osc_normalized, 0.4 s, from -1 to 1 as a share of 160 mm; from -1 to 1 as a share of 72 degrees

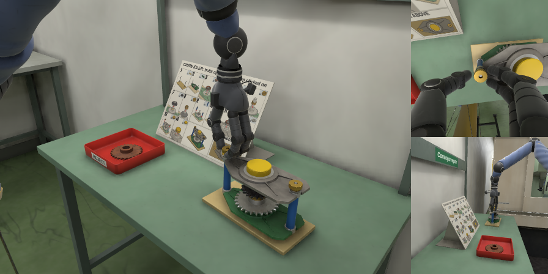R 300 -716 159, -1 0 -100, -78 -63 0, 32, tips 0 -28 176, 15 26 178, -15 27 177. Base. Camera -477 -731 562, 90 8 -44, 9 -100 0

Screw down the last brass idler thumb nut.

[-0.007, 0.005, -0.006, 0.002, -0.004, 0.537, 0.57, 0.000, 0.000, 0.000, 0.000, 0.000, 0.000, 0.000, 0.000, 0.000, 0.000, 0.000, 0.000]
